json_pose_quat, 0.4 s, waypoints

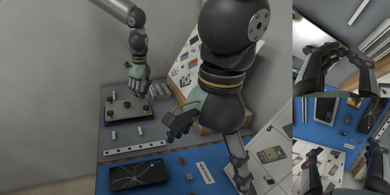R 398 -220 193, 0 0 -100, 0 100 0, 126, tips 0 -75 145, 23 74 147, 0 74 147, -23 74 147. L 544 236 67, -1 0 -100, 99 15 -1, 21, tips 0 20 145, 23 -13 145, 0 -19 147, -23 -11 145. Base. Camera 188 -349 464, 46 71 -53, 82 -57 -5
{"right": {"position": [0.398, -0.220, 0.193], "rotation": [0.001, 0.000, -1.000, 0.000], "gripper": 0.126, "thumb": [0.000, -0.075, 0.145], "index": [0.023, 0.074, 0.147], "middle": [0.000, 0.074, 0.147], "ring": [-0.023, 0.074, 0.147]}, "left": {"position": [0.544, 0.236, 0.067], "rotation": [0.002, -0.653, -0.757, 0.002], "gripper": 0.021, "thumb": [0.000, 0.020, 0.145], "index": [0.023, -0.013, 0.145], "middle": [0.000, -0.019, 0.147], "ring": [-0.023, -0.011, 0.145]}, "base": [0.000, 0.000, 0.000]}

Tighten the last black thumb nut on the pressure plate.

{"left": {"position": [0.544, 0.237, 0.067], "rotation": [0.004, -0.925, -0.380, 0.002], "gripper": 0.007, "thumb": [0.000, 0.011, 0.142], "index": [0.023, -0.014, 0.145], "middle": [0.000, -0.011, 0.144]}}
